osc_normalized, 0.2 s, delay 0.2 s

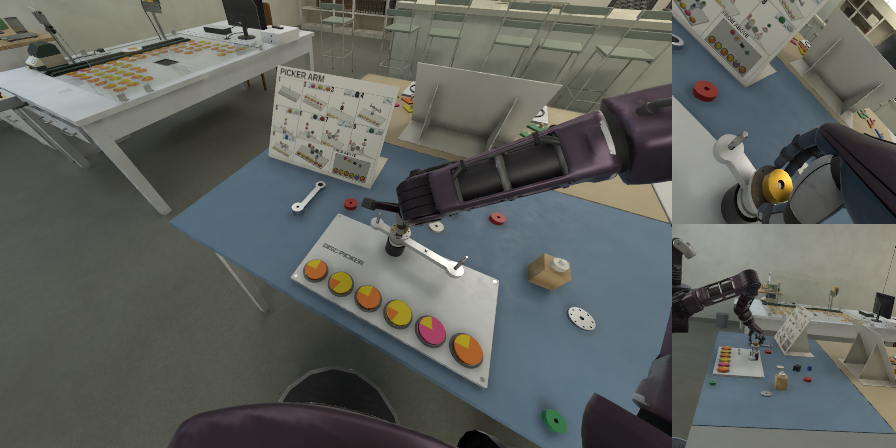R 470 -74 107, -1 0 -100, 97 -23 -1, 36, tips 13 15 105, 20 63 105, 5 63 105, -8 34 54, -18 33 48. Base. Camera 126 14 511, 62 12 -78, 19 -98 0

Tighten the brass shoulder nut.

[-0.004, -0.005, 0.001, -0.008, 0.008, 0.571, 0.12, 0.000, 0.000, 0.000, 0.000, 0.000, 0.000, 0.000, 0.000, 0.000, 0.000, 0.000, 0.000, -0.001, 0.000, 0.006, 0.000, 0.000, 0.000]
